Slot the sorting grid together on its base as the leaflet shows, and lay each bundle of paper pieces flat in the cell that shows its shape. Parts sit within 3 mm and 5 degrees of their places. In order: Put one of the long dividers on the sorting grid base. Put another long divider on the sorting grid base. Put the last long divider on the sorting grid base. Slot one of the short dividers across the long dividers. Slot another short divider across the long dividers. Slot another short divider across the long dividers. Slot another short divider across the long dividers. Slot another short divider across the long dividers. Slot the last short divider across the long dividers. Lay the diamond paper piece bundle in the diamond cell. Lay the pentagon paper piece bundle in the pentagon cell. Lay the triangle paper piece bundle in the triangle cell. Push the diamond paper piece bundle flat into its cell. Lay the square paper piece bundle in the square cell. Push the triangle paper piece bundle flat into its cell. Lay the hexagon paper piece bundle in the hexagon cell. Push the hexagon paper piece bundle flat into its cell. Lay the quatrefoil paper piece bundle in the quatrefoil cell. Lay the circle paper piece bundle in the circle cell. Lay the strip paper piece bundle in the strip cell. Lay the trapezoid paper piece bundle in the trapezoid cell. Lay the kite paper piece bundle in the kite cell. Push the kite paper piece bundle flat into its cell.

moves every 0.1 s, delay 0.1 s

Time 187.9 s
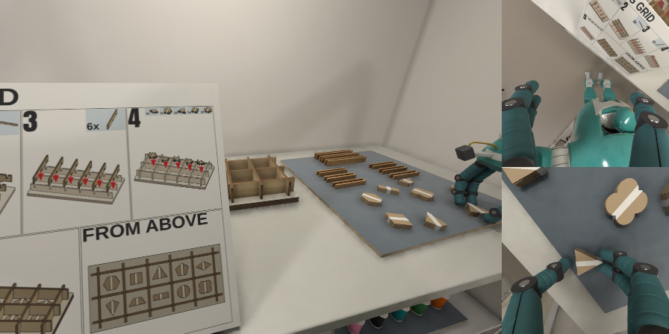C525 R621561326500600500522500598041t500470646i512528647m488528647e616435294 L431454239500600500569500572126t500575645i512426647m488426647e398431183 E454525

Rt500505500i500495500m500495500
Rt500506500i500494500m500494500
Rt500506500i500494500m500494500
Rt500506500i500494500m500494500
Rt500506500i500494500m500494500
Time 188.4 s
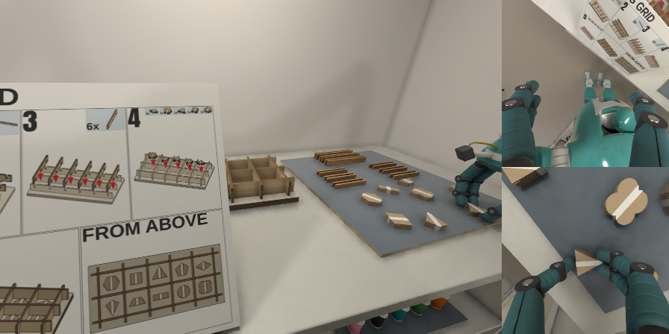C525 R621561326500600500522500598029t500476646i512522647m488522647e616435295 L431454239500600500569500572126t500575645i512426647m488426647e398431183 E454525

Rt500506500i500494500m500494500
Rt500501499i500493499m500494499
Ri500493499m500499499
Ri500493499
